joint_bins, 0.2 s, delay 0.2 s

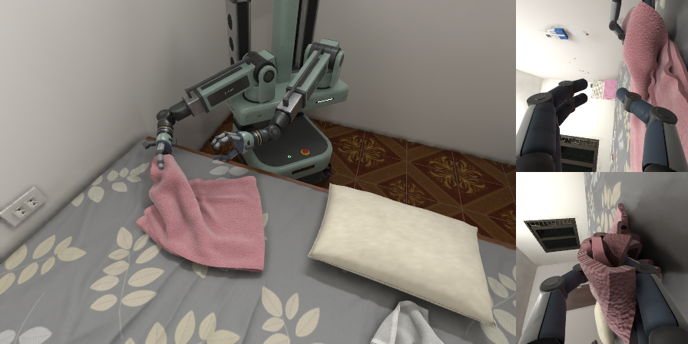R joints 83 75 35 83 -66 79, 333 -670 99, 94 -26 -21, -20 6 -98, 8, tips 0 -16 146, 12 8 147, -12 11 147. L joints -55 74 91 -48 32 46, 379 -472 156, 20 -97 11, 3 -11 -99, 40, tips 0 29 145, 12 -28 146, -12 -28 147. Torso joints 193. Camera 1068 -612 775, -63 28 -73, 39 92 1

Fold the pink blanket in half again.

128 128 128 128 128 128 0 128 128 128 128 128 128 128 128 128 123 131 114 213 108 47 86 128 129 128 128 127 128 128 128 128 128
